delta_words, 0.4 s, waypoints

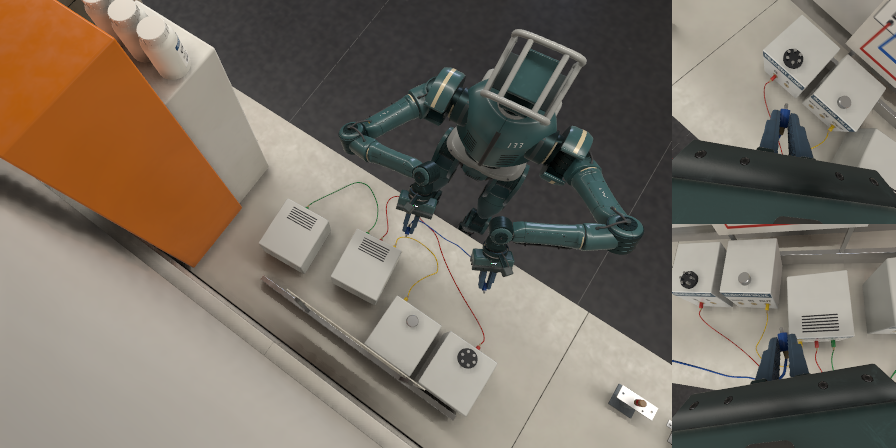R 160 1402 405, -18 82 -54, -94 0 33, 13. L 381 1402 227, -5 82 -58, -100 0 9, 13. Base. Camera 1711, -5 96 29, 100 5 0

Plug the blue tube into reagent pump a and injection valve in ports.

R right 64 down 65 near 103 cw 11 close 13 L right 24 down 99 near 70 cw 27 close 13 B500500500
